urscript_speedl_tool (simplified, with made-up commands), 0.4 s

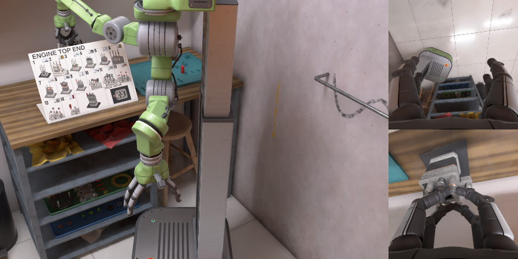R -584 752 1927, -12 95 30, -93 0 -37, 6, tips 18 -11 145, 18 11 145, -18 4 145, -18 -5 145. L -101 858 941, 0 100 0, -92 0 -40, 126, tips 18 74 147, 18 -74 147, -18 -74 147, -18 74 147. Base. Camera 1782, 1 54 84, 100 -2 0

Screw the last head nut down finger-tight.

right: speedl(in_tool([0.007, -0.024, 0.001, 0.44, 0.18, 1.51]), a=5)
right: rq_move(255)
right: set_thumb([0.000, 0.000, 0.000])
right: set_index([0.000, 0.000, 0.000])
right: set_middle([0.000, 0.000, 0.000])
right: set_ring([0.000, 0.000, 0.000])
left: speedl(in_tool([0.000, 0.000, 0.000, 0.00, 0.00, 0.00]), a=5)
left: rq_move(0)
left: set_thumb([0.000, 0.000, 0.000])
left: set_index([0.000, 0.000, 0.000])
left: set_middle([0.000, 0.000, 0.000])
left: set_ring([0.000, 0.000, 0.000])
set_base([0.000, 0.000, 0.000])
